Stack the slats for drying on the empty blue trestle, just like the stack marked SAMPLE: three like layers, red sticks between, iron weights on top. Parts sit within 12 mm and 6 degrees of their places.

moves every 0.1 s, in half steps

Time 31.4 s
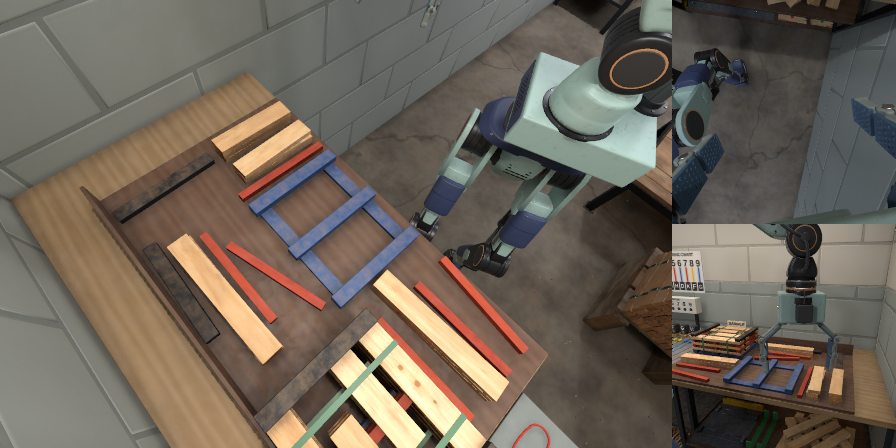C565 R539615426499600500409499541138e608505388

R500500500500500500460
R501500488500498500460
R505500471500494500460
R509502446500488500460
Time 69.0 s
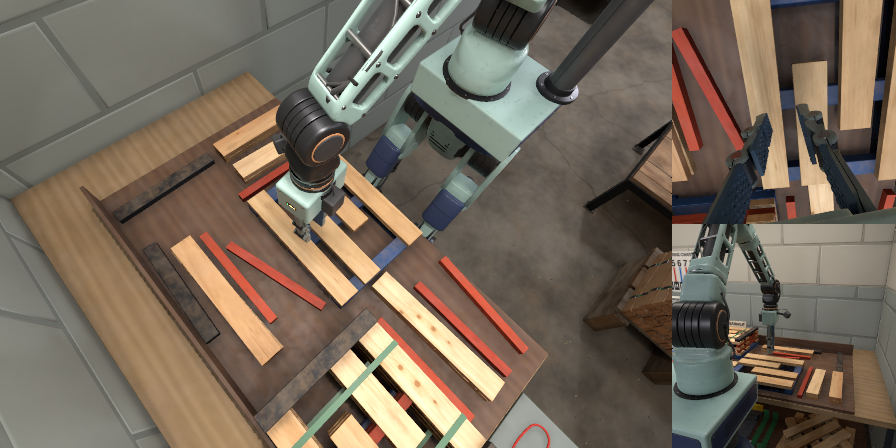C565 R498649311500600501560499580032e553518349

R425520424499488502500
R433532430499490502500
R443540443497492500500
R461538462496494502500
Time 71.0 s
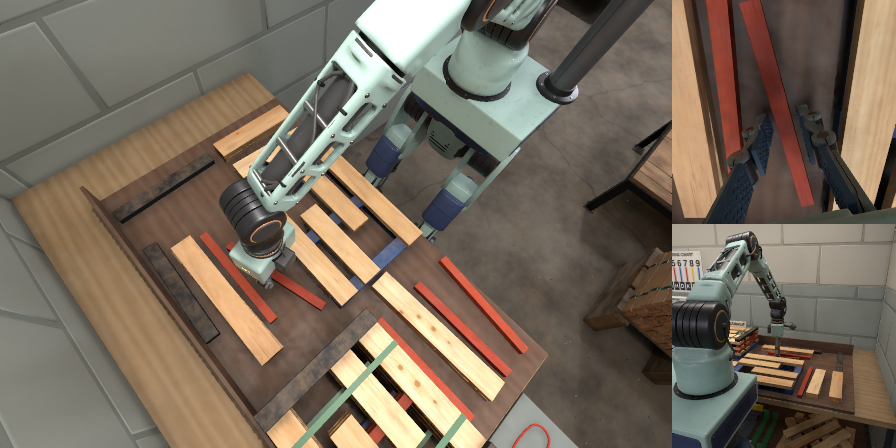C565 R481670295500600500552500585026e537543334

hold
hold
hold
hold
R500486500500500500491
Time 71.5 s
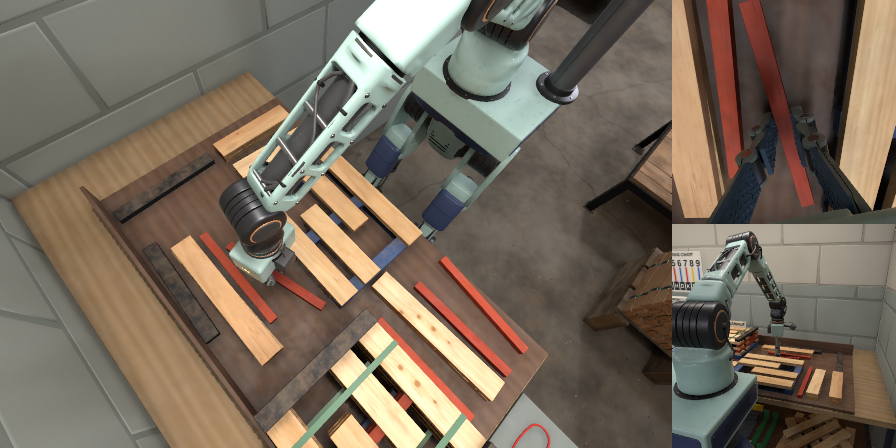C565 R481669296500600500552500585018e537543334

R500468500
R503442502
R506426505500498500500
R510430510500486500500
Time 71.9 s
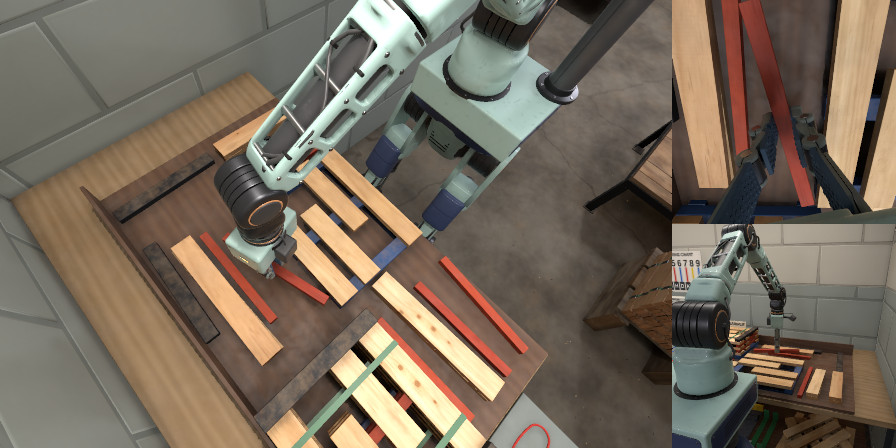C565 R482656296499600500550501586017e540536338

R515446517501472498500
R521462522501464498500
R526474525501462498500
R529482528501464498500
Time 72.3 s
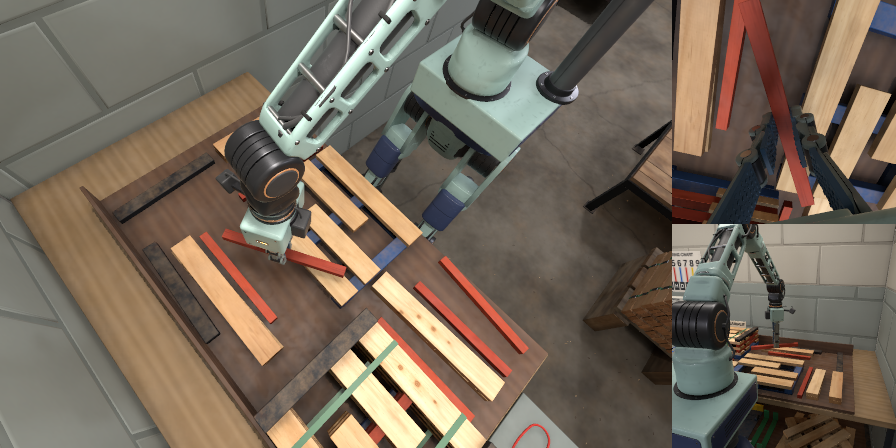C565 R487648301499600500525500597017e544527344

R530490530501464498500
R531496532498462499500
R531500532498464499500
R531502532501464498500
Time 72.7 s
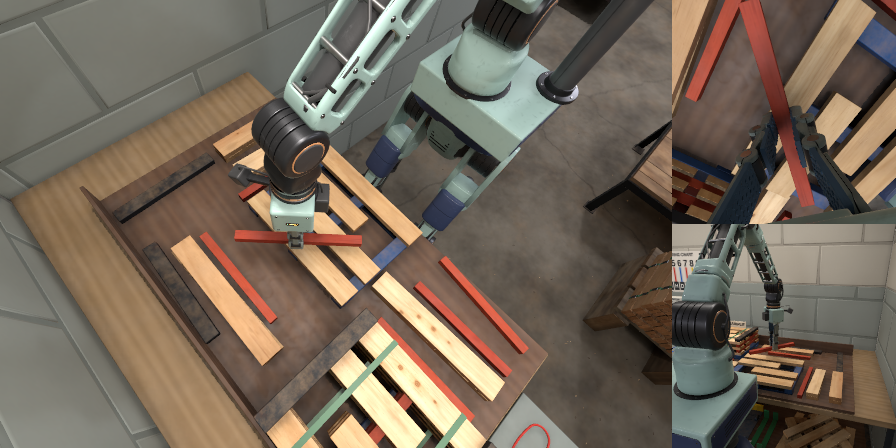C565 R494648308500600500497500600017e546521350

R531506532501464498500
R531508532500464500500
R531508532500464500500
R533510533501462498500
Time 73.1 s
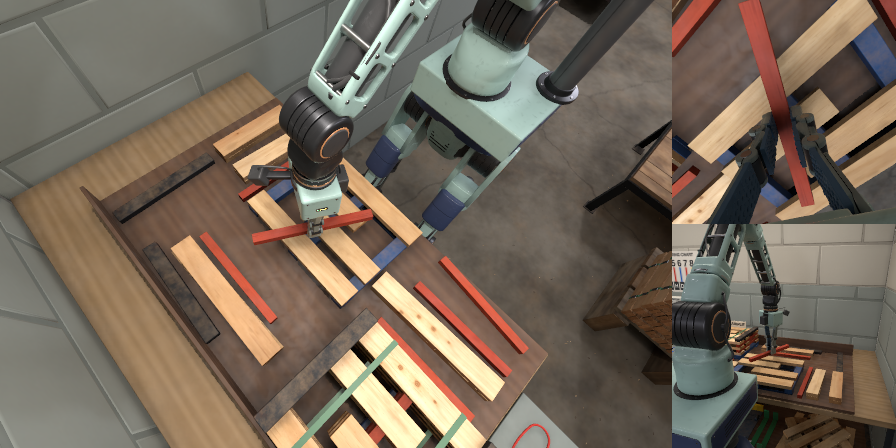C565 R501650315500600500469500595017e548517355

R531510532501462498500
R531510532500464500500
R530510530500464500500
R528508529501466498500
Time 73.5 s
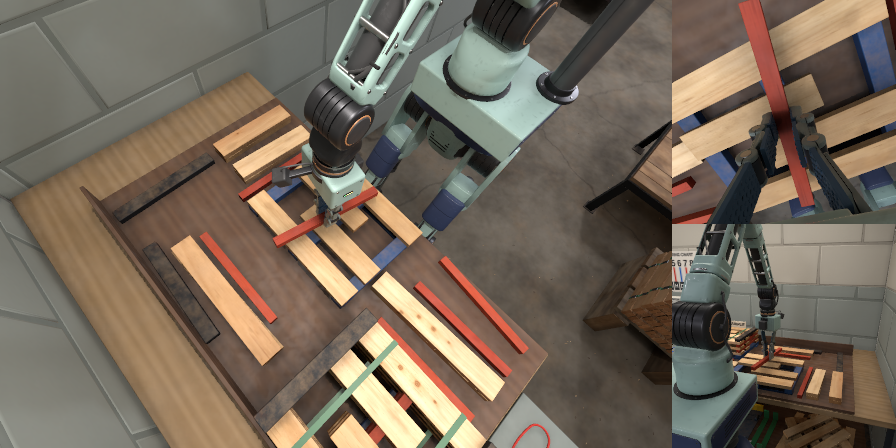C565 R508652322500600500444500583017e549514360

R526506525501470498500
R520504520501478498500
R513502513500486500500
R507500508500492500500
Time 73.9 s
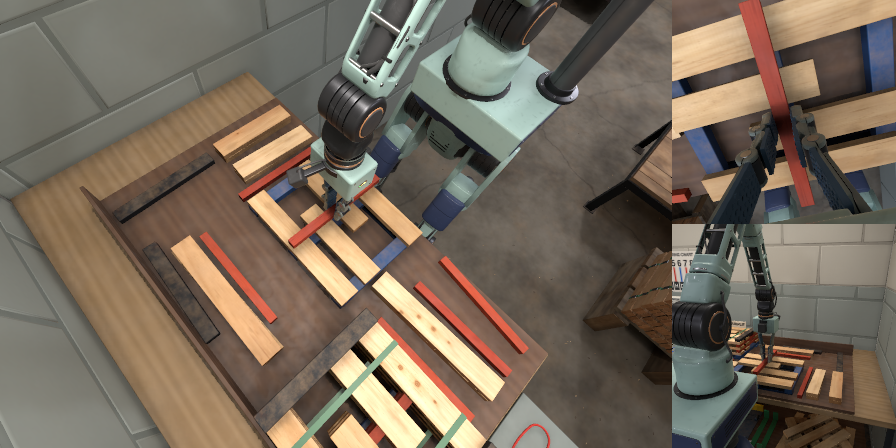C565 R512653326500600500432500573017e550513363

hold
hold
hold
R500512497
R499526494500502500500
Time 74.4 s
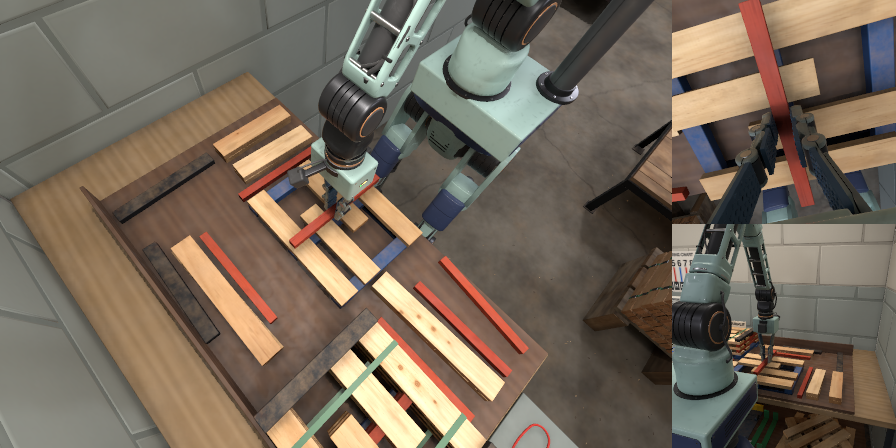C565 R512654326500600500431500573017e549513362

R499528494
R501520498
R500512500
R500508500499500502515
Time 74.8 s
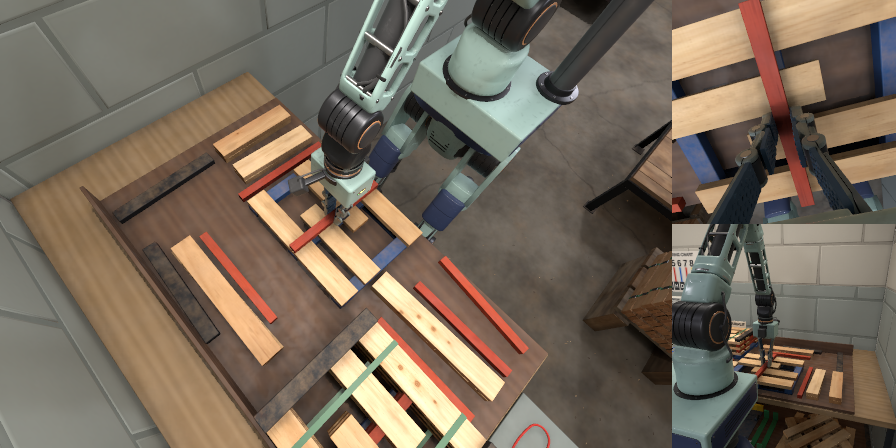C565 R512659325500600500432500573017e547516360

hold
hold
hold
hold
hold
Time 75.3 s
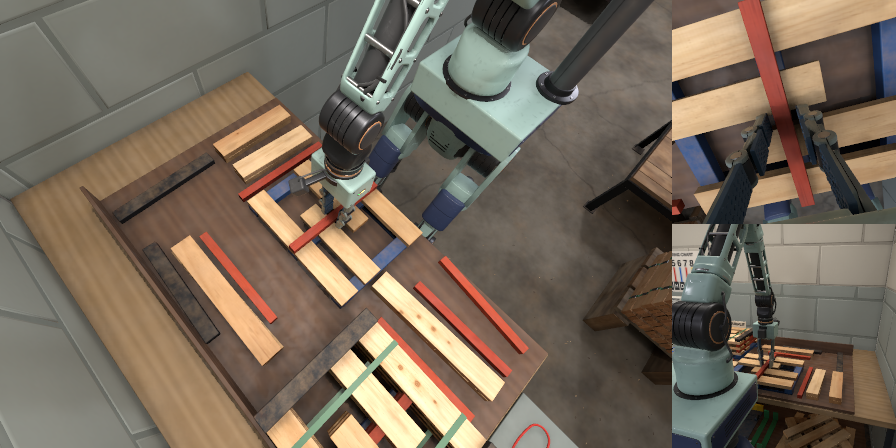C565 R512659325499600500432500573032e547516360

R500482500
R496462505
R479454524
R456458547501500498468
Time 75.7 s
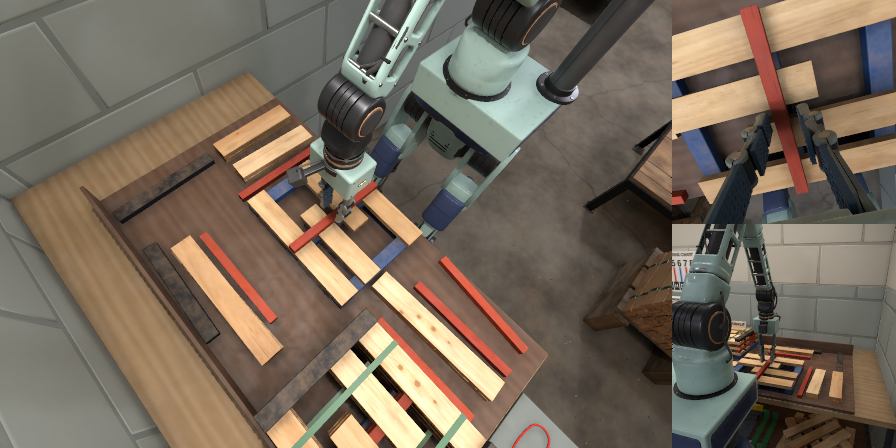C565 R510652327499600500432499573032e550512364

R437476565
R428496576498502499500
R426512582e455512539
R426522579e450518535
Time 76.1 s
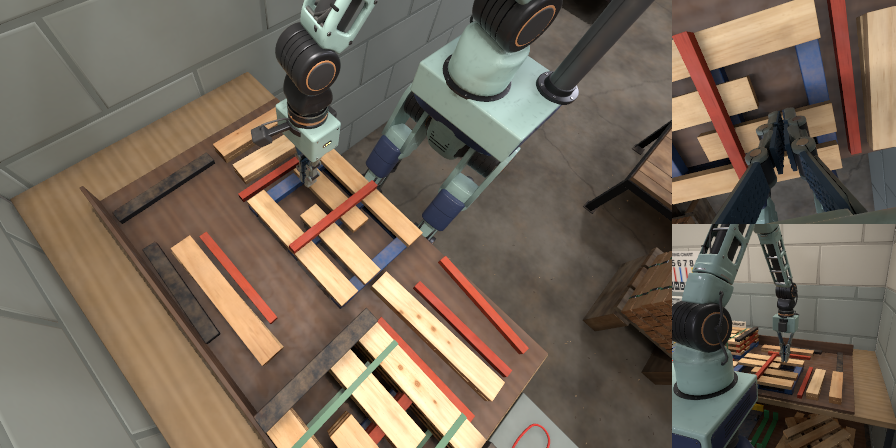C565 R495650344500600499433501574000e543513373

R433532570
R442536562
R457532545502502501500
R472526529
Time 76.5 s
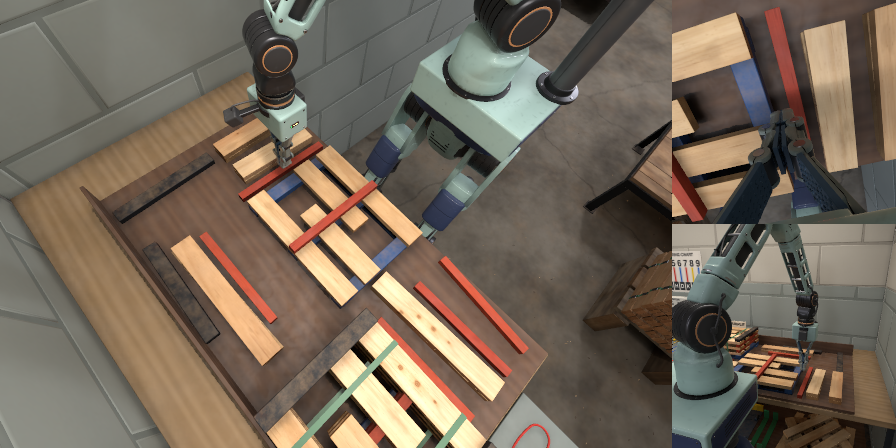C565 R483657357501600500433501574000e533518378

R487514513
R496504505
hold
hold
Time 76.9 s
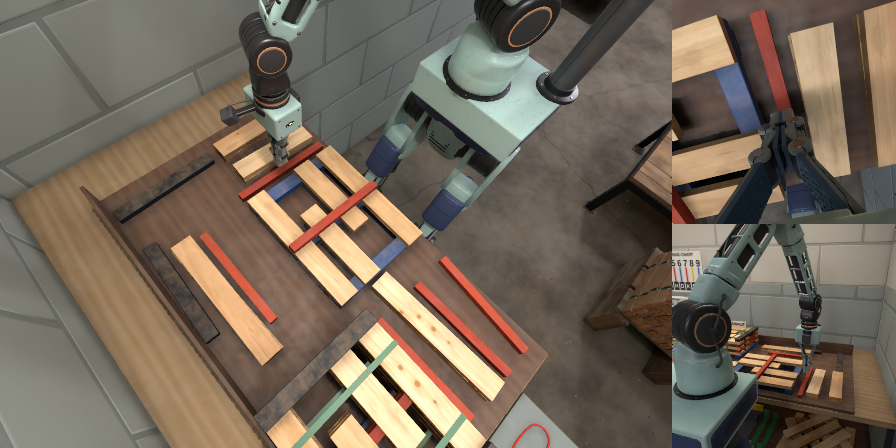C565 R481659359500600500433500574000e531519378

R502516501
R502534504
R500538503
R500532503
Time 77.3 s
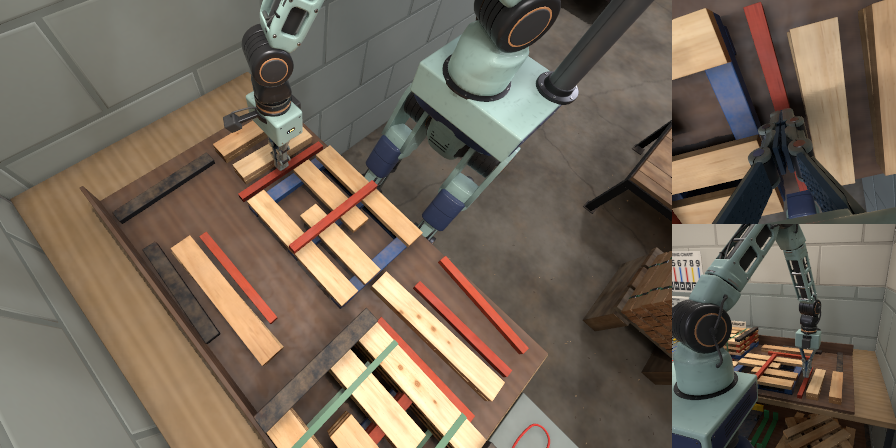C565 R481665360500600500433500574000e528522377

R500520500
R502510501
R508506506
R517506513
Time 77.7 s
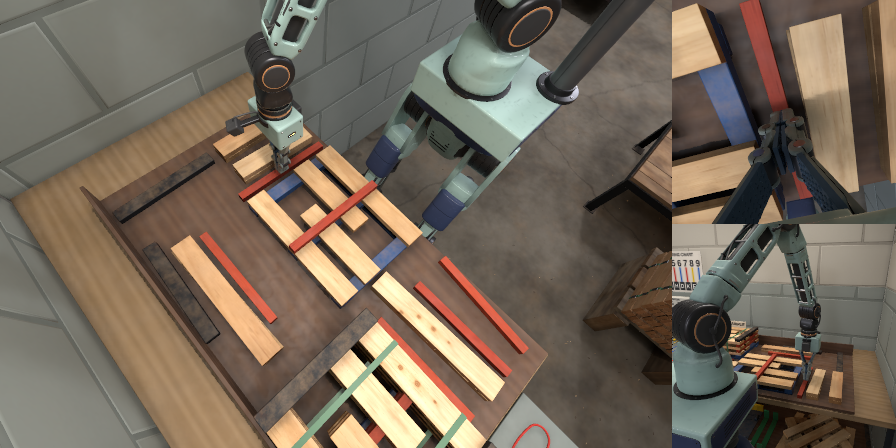C565 R481667360499600500433500574000e527523377

R524506521
R523506520
R523506520
R524506521
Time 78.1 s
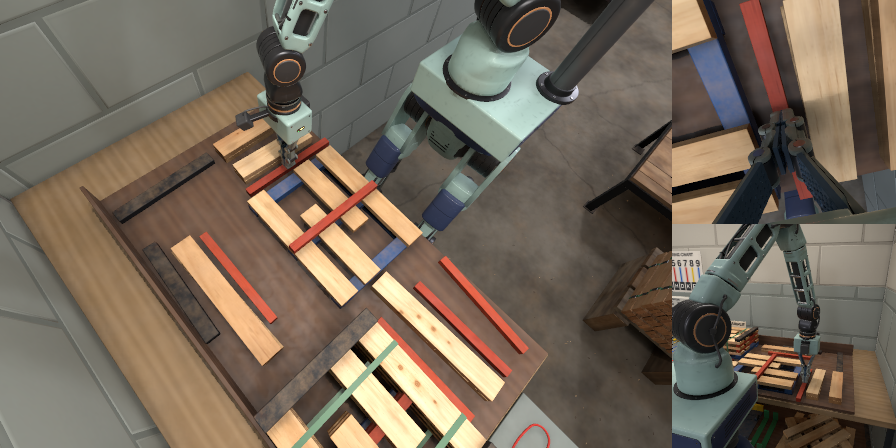C565 R485667364499600500433500574000e528521379

R524506521
R525506520
R525506520
R524506521
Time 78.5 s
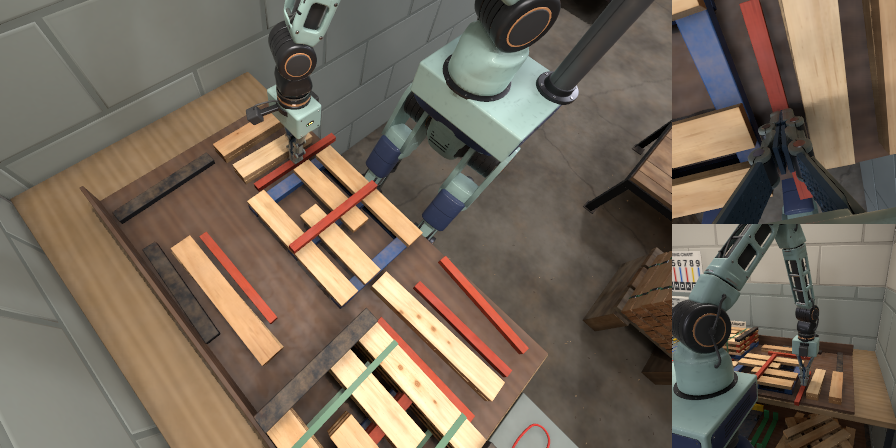C565 R490667368499600500433499574000e530520380

R524504521
R524504521
R525504520
R525504520
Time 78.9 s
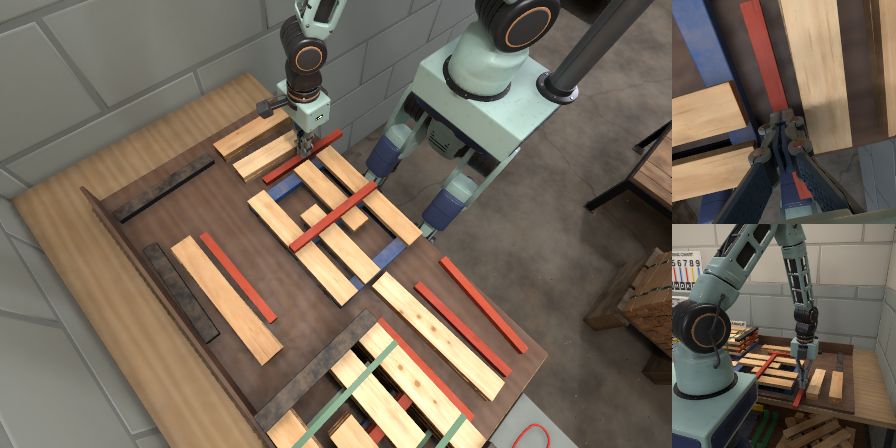C565 R494667372499600500433500574000e532518383

R523506520
R523506520
R524506521
R523504520
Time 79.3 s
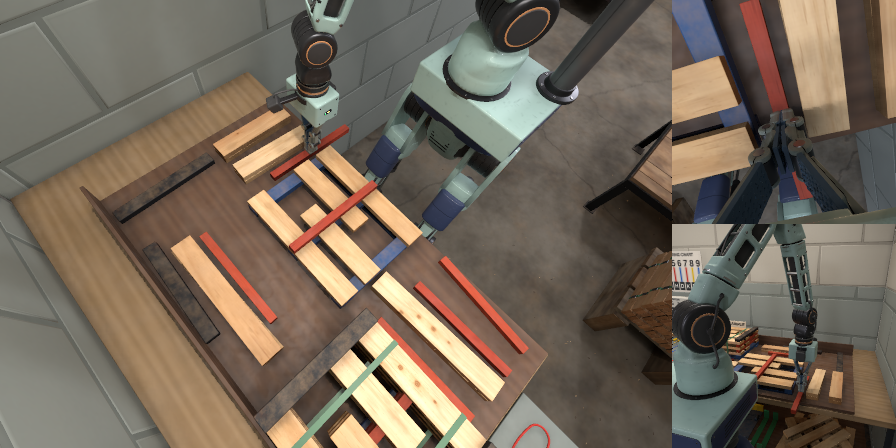C565 R498667375499600500433499575000e533517385

R516496512
R509486507
R511478511
R521478519
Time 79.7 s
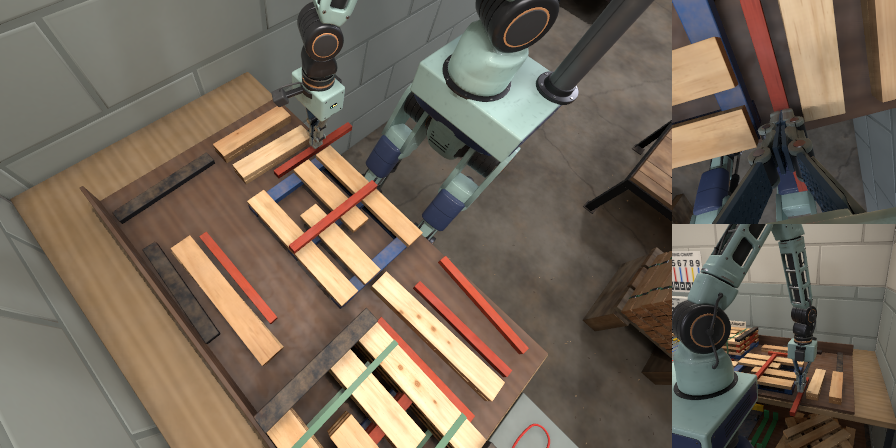C565 R501665378500600500433500575000e536514386

R527478524
R529478525500500500532
R524482521
R516486515
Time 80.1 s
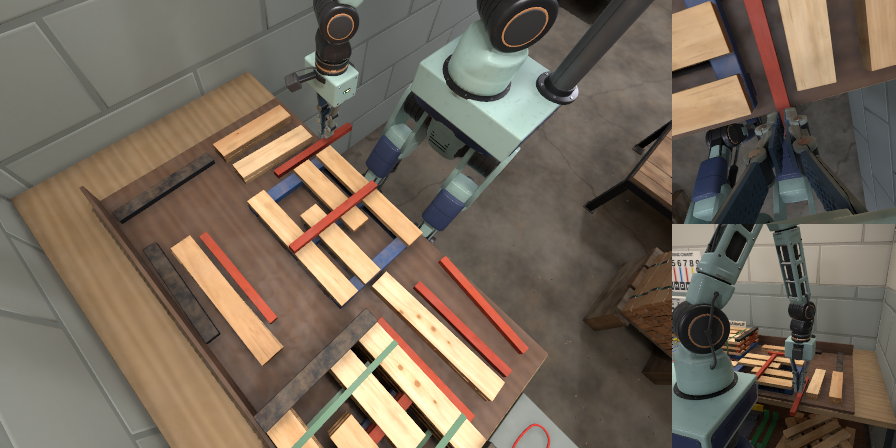C565 R507660383499600500433500575010e543510390

R507494508
hold
hold
R500500500
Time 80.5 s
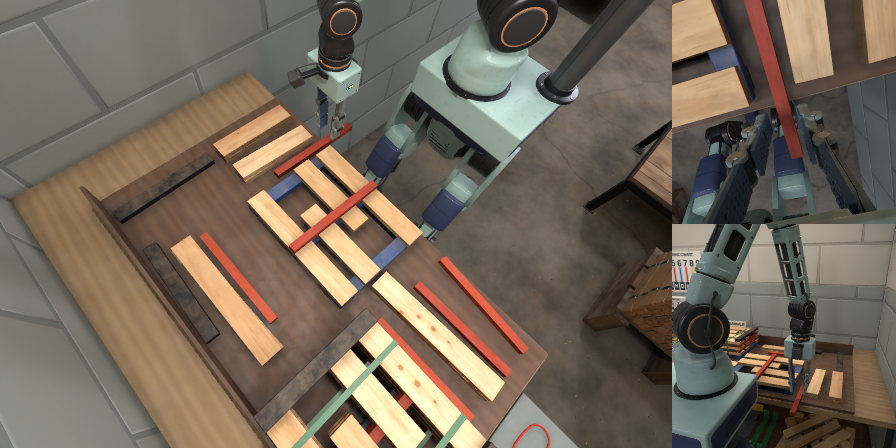C565 R508659384500600500433500575032e544509390

R500502500
R502520501
R503538500
R501542498
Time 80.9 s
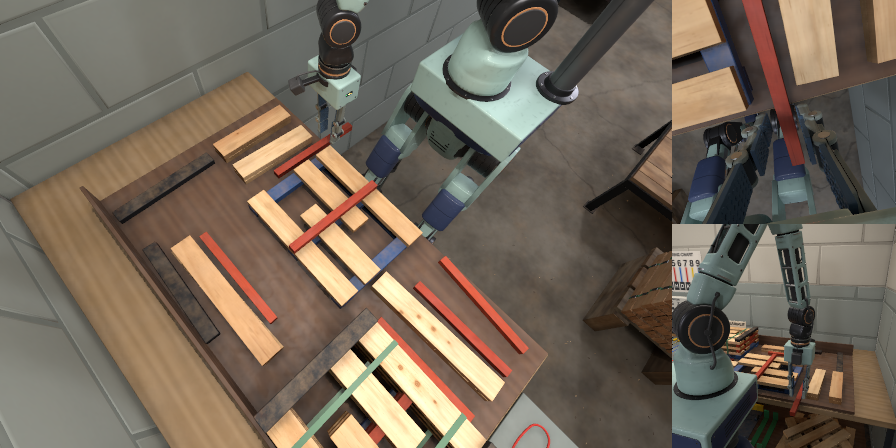C565 R508665384500600500433500575032e540512390

R500536500
R500526500
R500514500
hold
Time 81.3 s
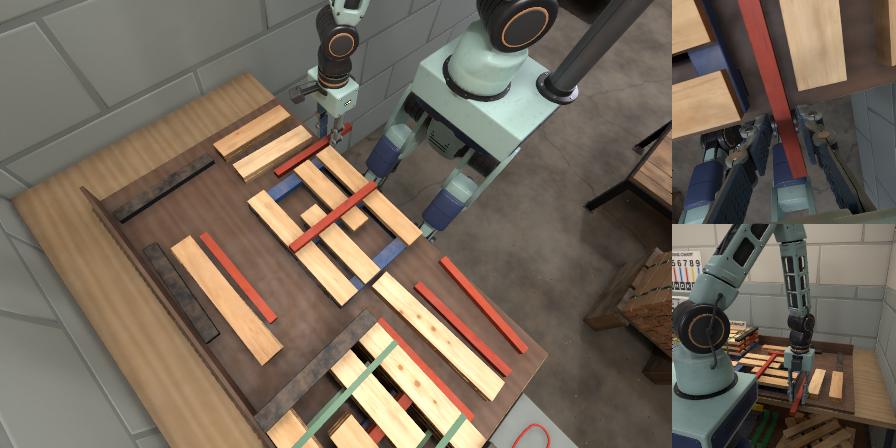C565 R508670384500600500433500575032e534515389

hold
R500500500500500500483
hold
hold
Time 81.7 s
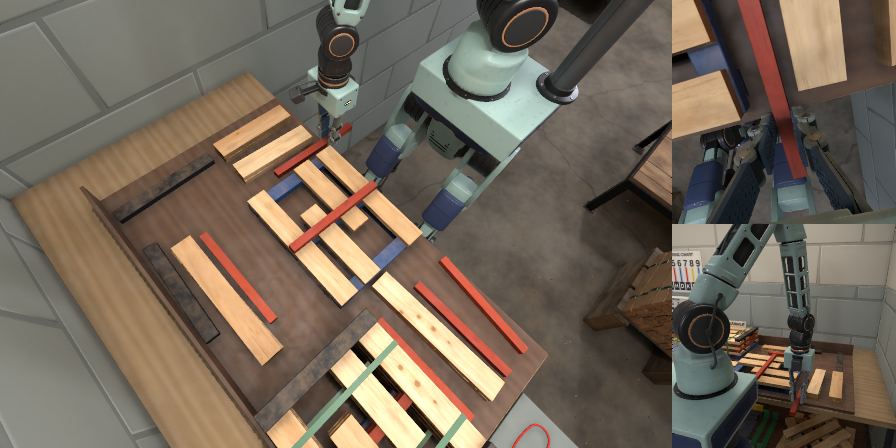C565 R508670384500600500433500575018e534516389

hold
hold
hold
R500484500500500500491
R500466500
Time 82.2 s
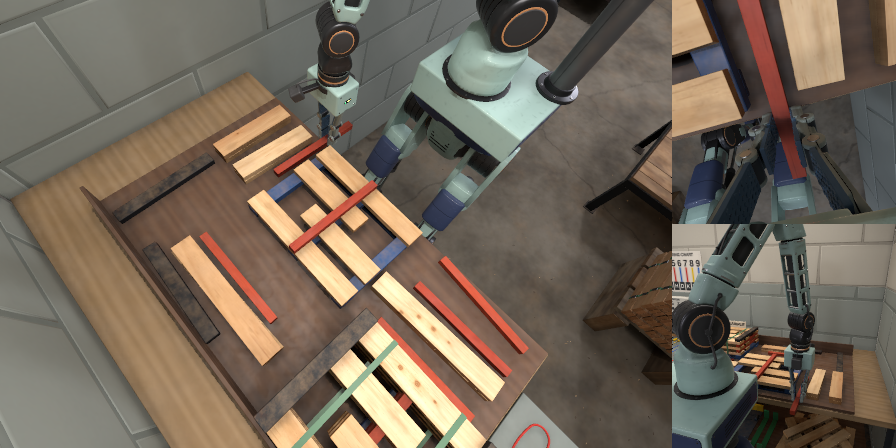C565 R508667384500600500433500575017e535515389

R498444493
R492432481500498500500
R478442450
R464464419
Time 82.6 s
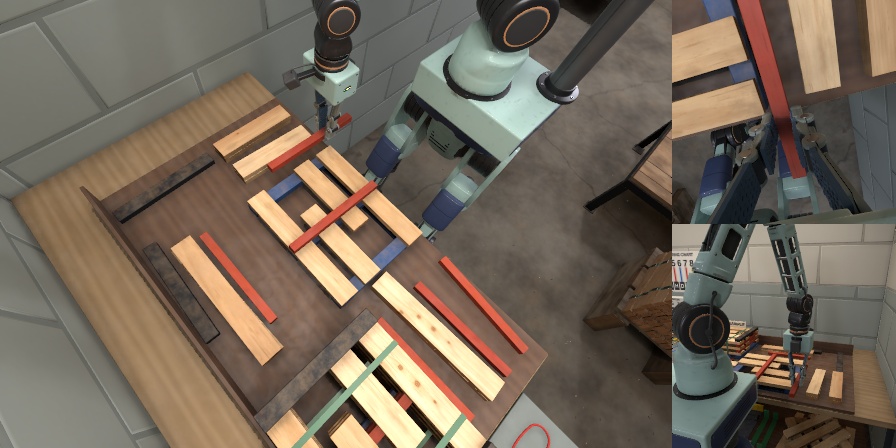C565 R505655376500600500433499574017e547508388

R460482408500498500500
R463490413498496499500
R473496436
R482498458
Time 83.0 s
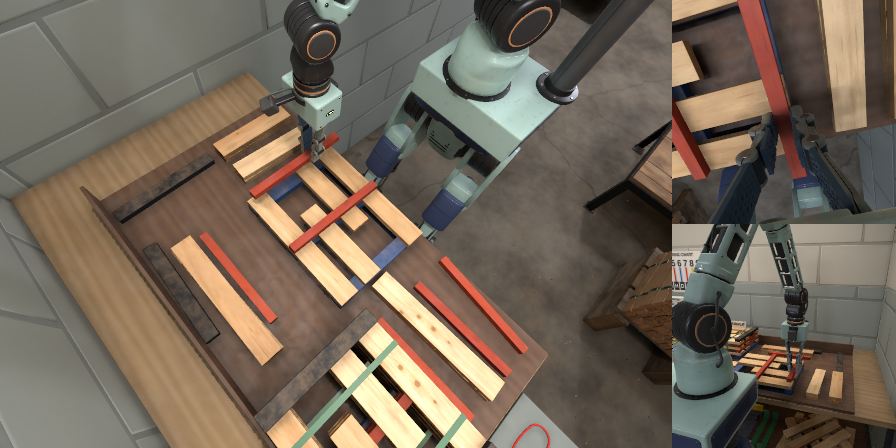C565 R498653360501600500431500573017e544510381

R490500480499500502500
R498500493
hold
hold
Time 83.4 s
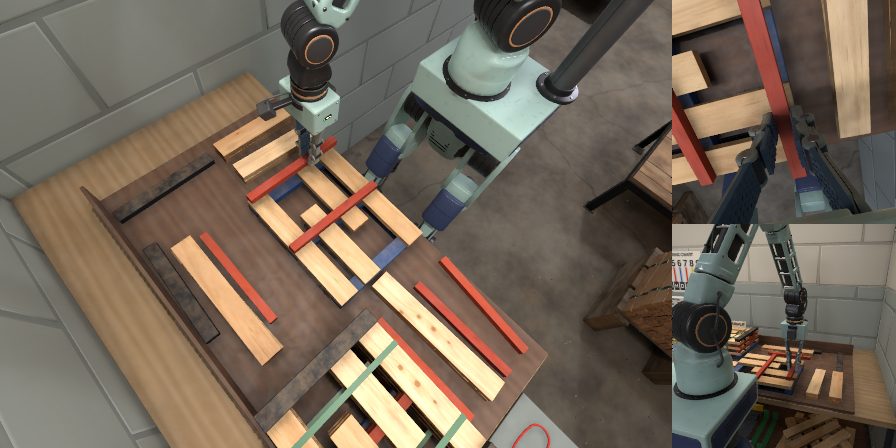C565 R497653358500600500431500573017e543511380

R499514502
R497526500
R497528500
R500522500
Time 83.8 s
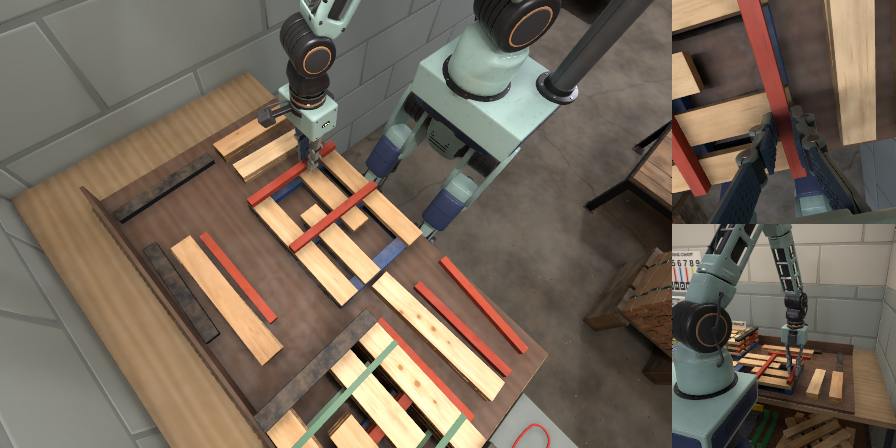C565 R497658358500600500431500573017e540513378

R500512500
R500506500500500500515
hold
hold
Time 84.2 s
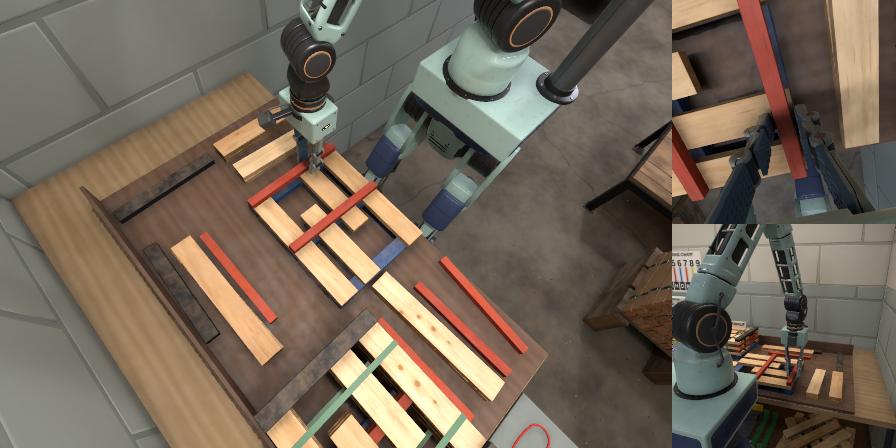C565 R497659358500600500431500573031e539514378

hold
hold
hold
R500482500
R505464496500496500500
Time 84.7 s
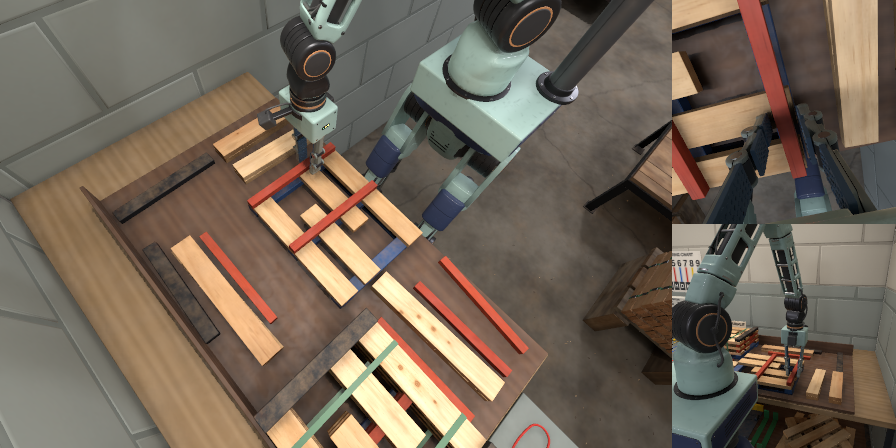C565 R497657358500600500431500573032e540513378

R525452481500486500500
R548452464500474500500
R569468447500466500500
R580488436500462500500
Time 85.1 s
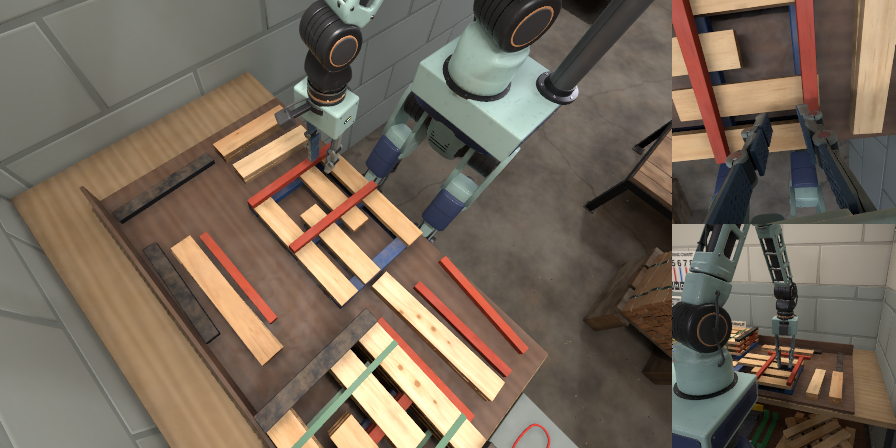C565 R506648351500600500420500560032e551507379

R585500432500462500500
R584504434500462500500
R587508433500462497500
R585512432500464497500
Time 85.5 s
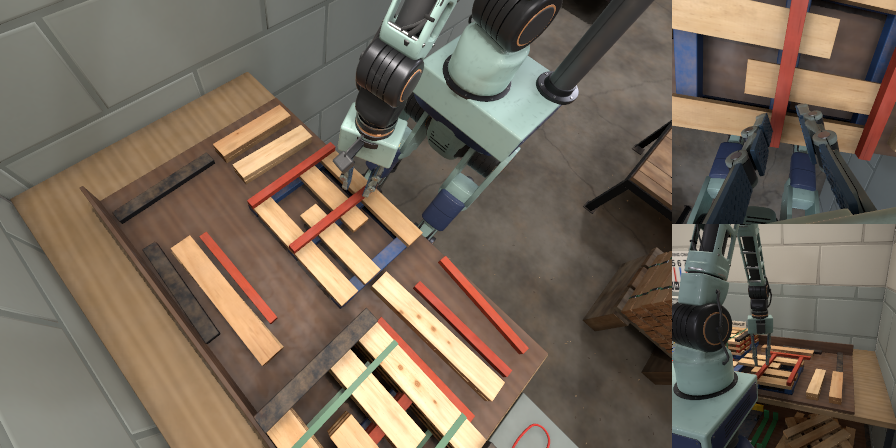C565 R525649335499600500406499534032e557506374

R584516434498464499500
R584516434498462499500
R584516434498462499500
R585516432498462499500
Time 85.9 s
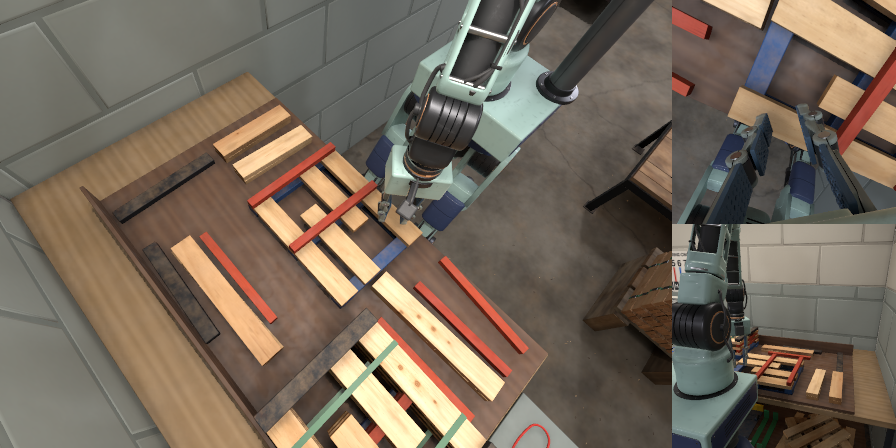C565 R544652320499600500400499505032e560508365

R584516434500464500500
R584516434500464500500
R585516432498462499500
R584516434500462497500
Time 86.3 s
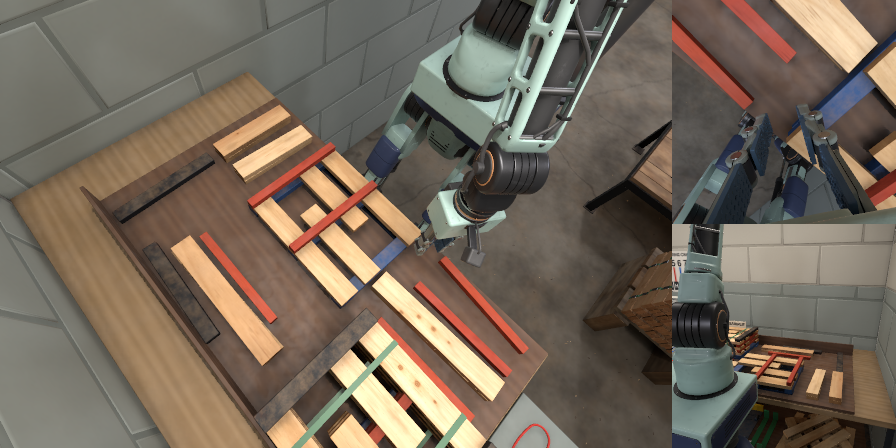C565 R563656305499600500403499477032e564512353

R584514434500462497500
R584512431498462499500
R580510436498466499500
R571508444498470499500
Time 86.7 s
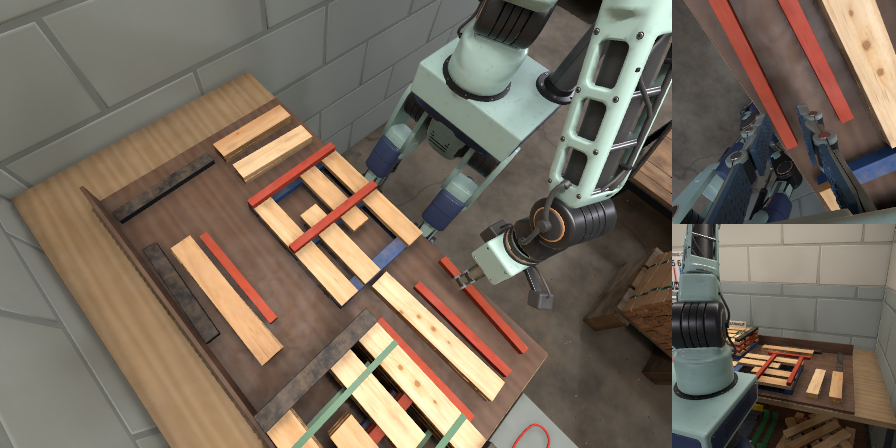C565 R582659290500600501413500451032e568519341

R553504458498476499500
R538502471498484499500
R519500485497492500500
hold
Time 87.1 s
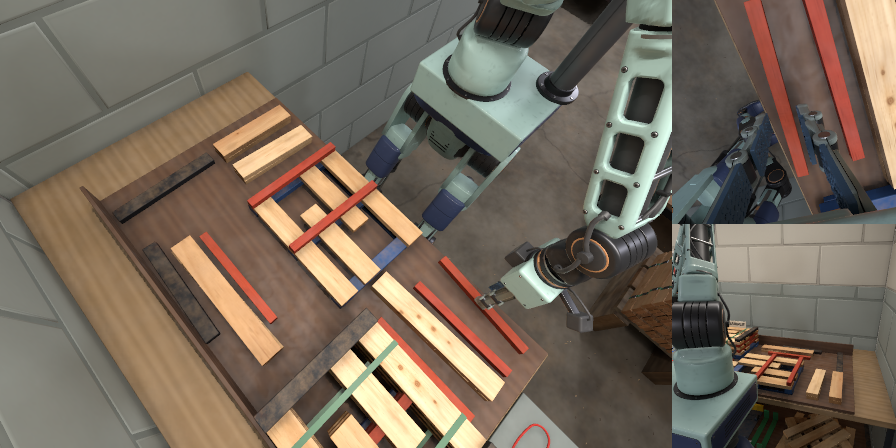C565 R591659283500600500420500440032e571522336

R500500500
hold
R500504500
R502520497
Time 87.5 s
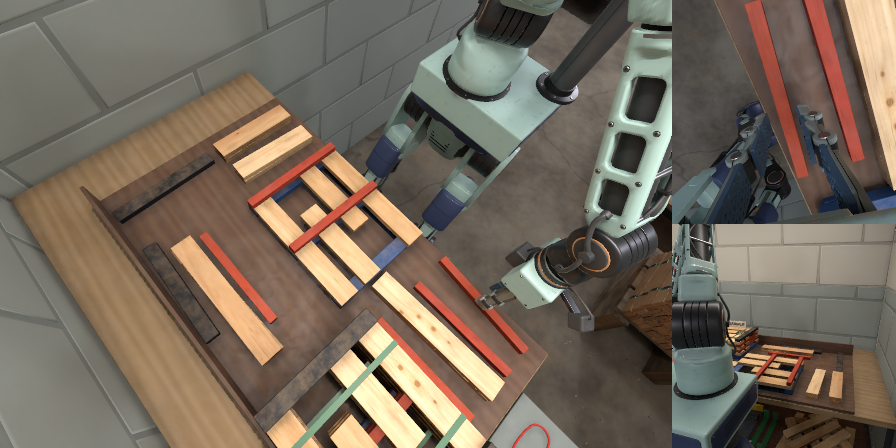C565 R591660283500600500420500440032e571522336

R506538492501498498500
R505542491
R504538495
R502524497
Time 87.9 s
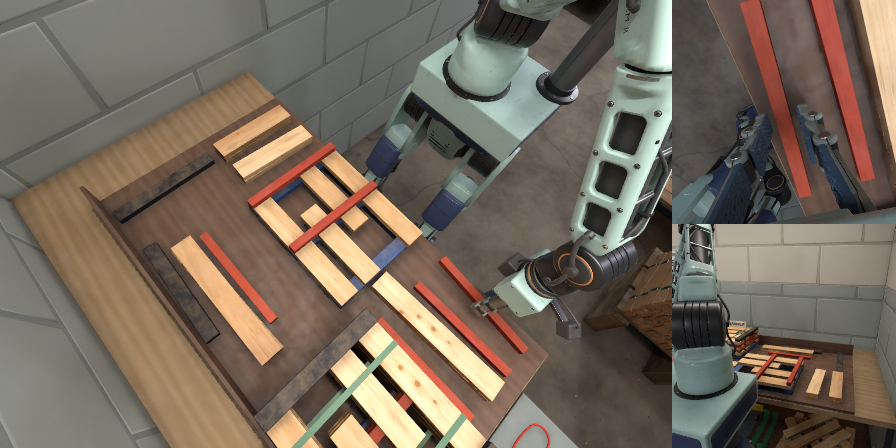C565 R592668282500600501421501439032e572527330

R500512500
R499506502
hold
hold
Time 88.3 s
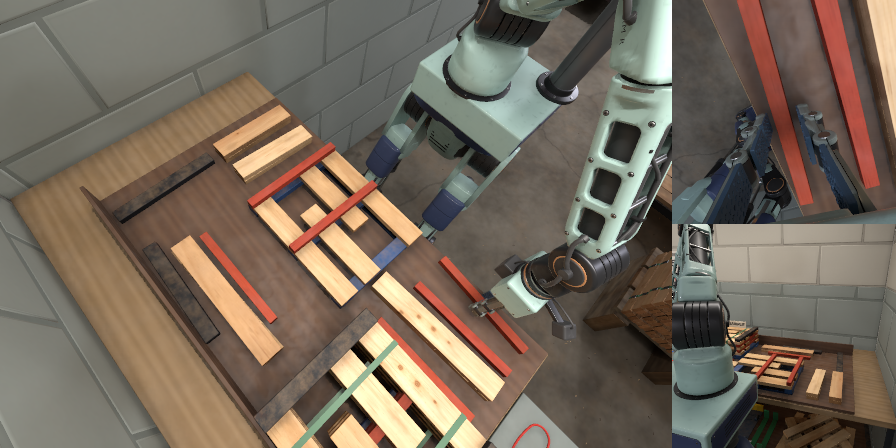C565 R592670282500600500421500439032e572528329

R501498498499500502483
hold
R500500500500500500500
hold
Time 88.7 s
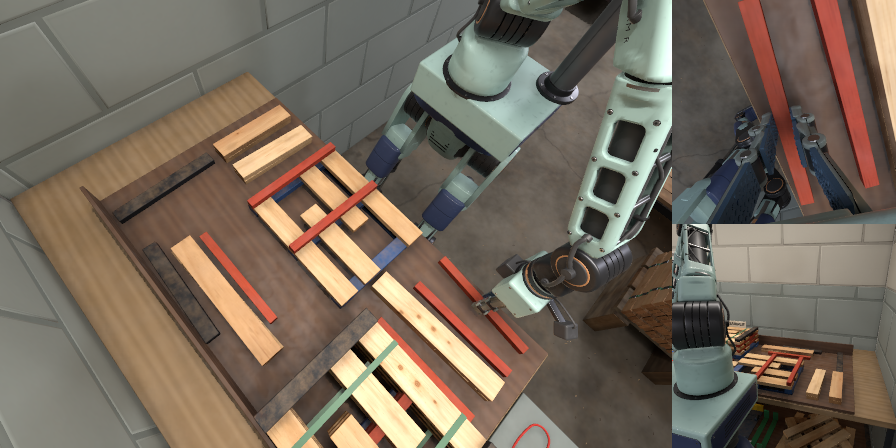C565 R592670282500600500421500439018e572528329

hold
hold
R500486500500500500491e489494507
R500472500500502500500e489486517
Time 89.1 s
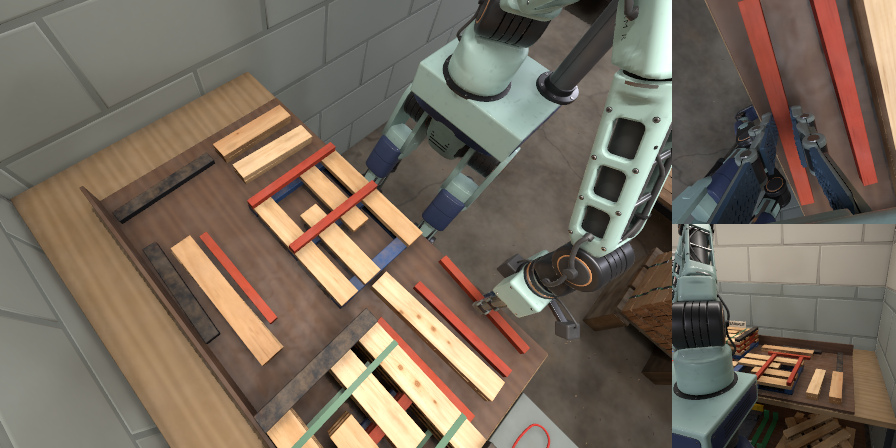C565 R592668282500600500421500439017e571528330

R494462501500512500500
R492456504500524500500
R482452507500532500500
R473452509500534500500
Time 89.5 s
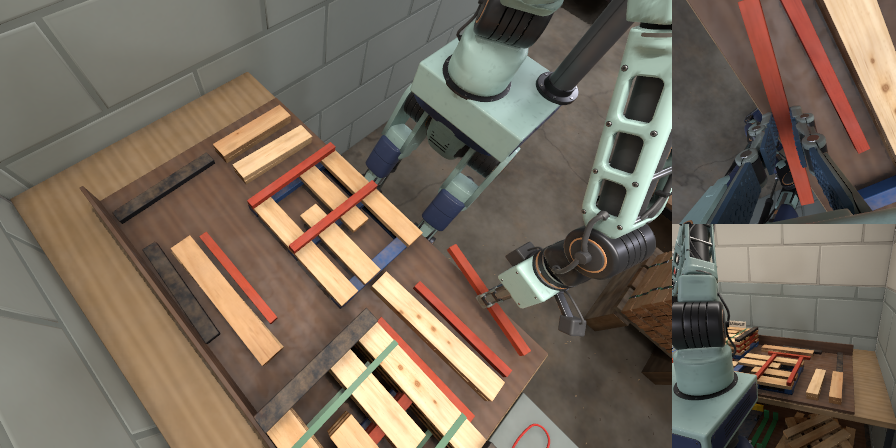C565 R589658283500600499410500456017e571522336

R466452511501536498500
R463456512503536500500
R462458513502536501500
R459460514502536501500
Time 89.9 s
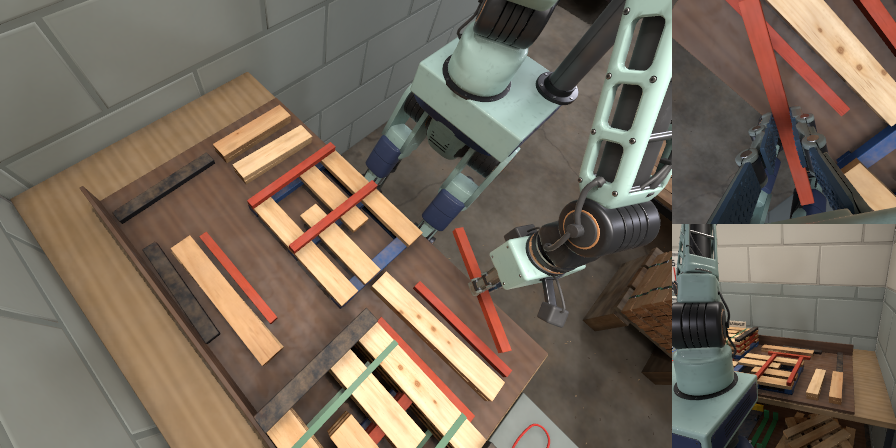C565 R580648286500600500402500482017e570515345

R456462514500536500500
R453466514500536500500
R452468516500536500500
R452470516502536501500
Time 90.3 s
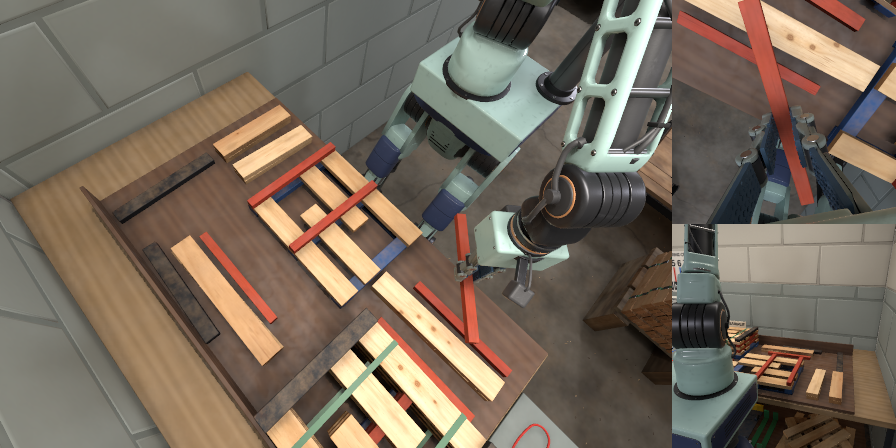C565 R570640289500600500401500510017e570511353

R451472518502536501500
R449474516500536500500
R448478518500536500500
R445482518502536501500
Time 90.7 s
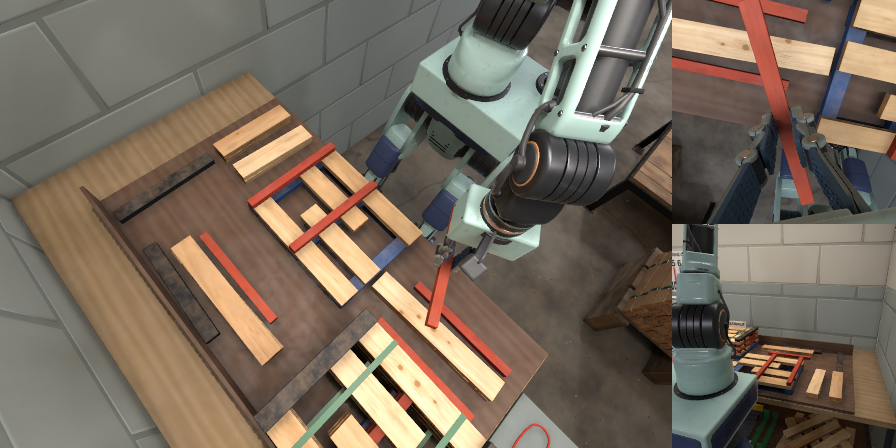C565 R559635293500600500407501537017e569508359

R445486518502536501500
R445492518500536500500
R445500518500536500500
R445510518502534501500
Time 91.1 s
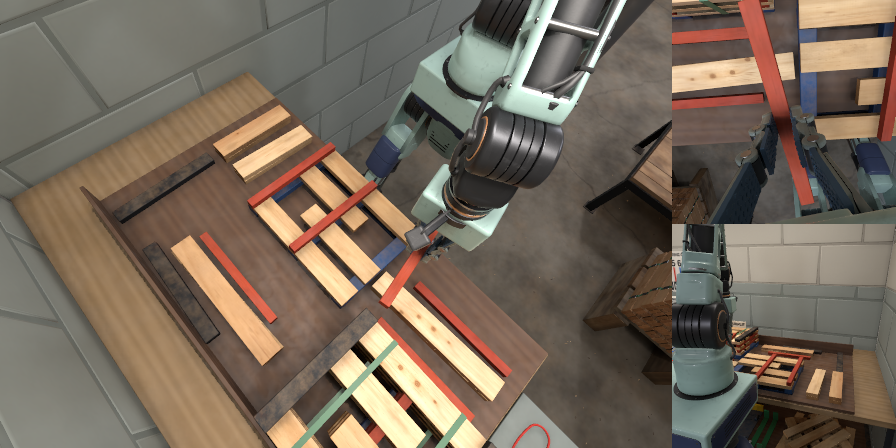C565 R546634297501600500421500561017e567507362

R447526517500530503500
R447542517499526502500
R459560514500516500500
R473570509
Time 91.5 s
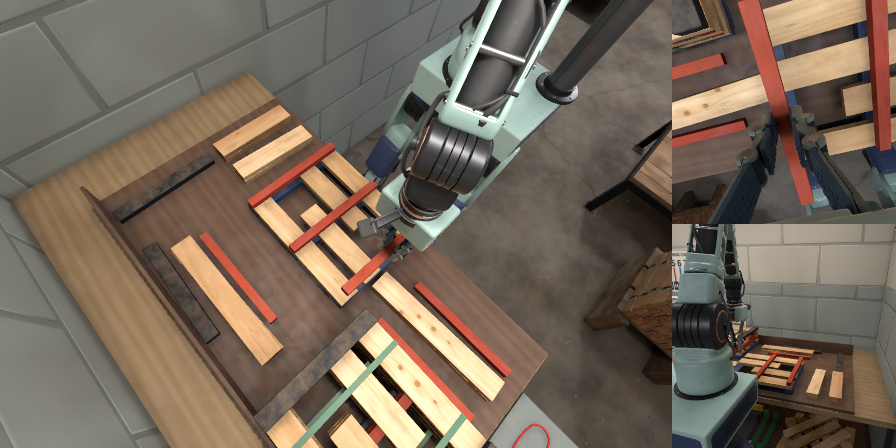C565 R536645301501600500432500573017e562511357

R486562505
R495542504
R499520502
hold
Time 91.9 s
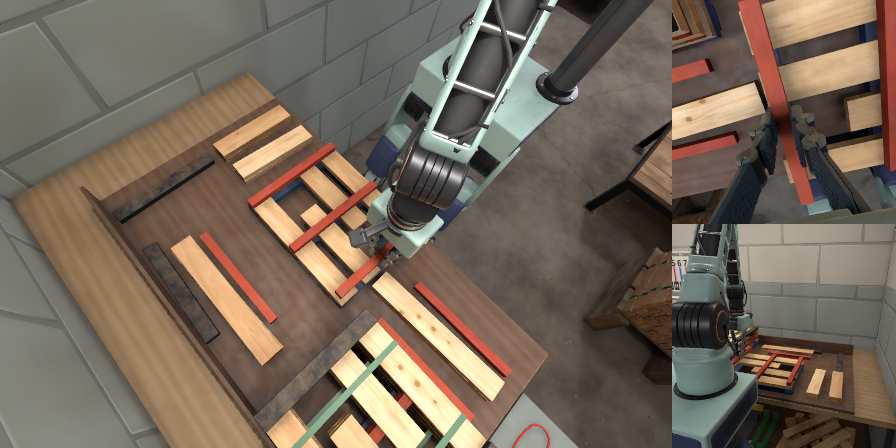C565 R535653301500600500431500573017e558515352

hold
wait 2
R501514496
R501526493
R502528494
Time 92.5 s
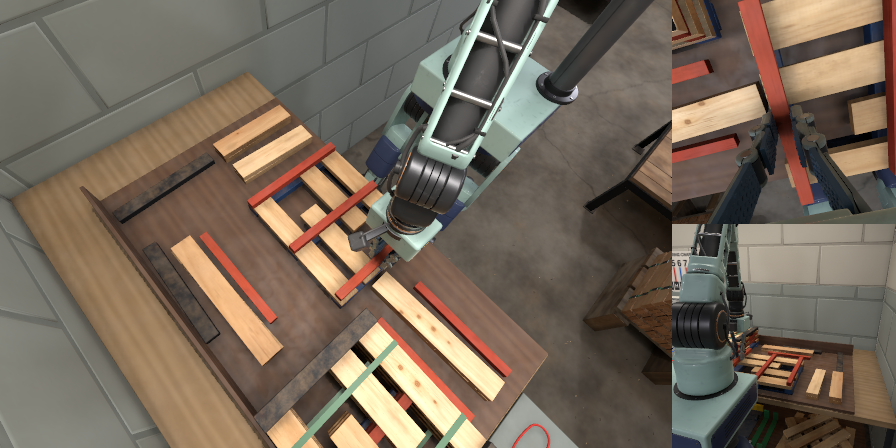C565 R535656301500600501431500573017e557516350

R501522498
R502514501
R500508500500500500515
R500504500
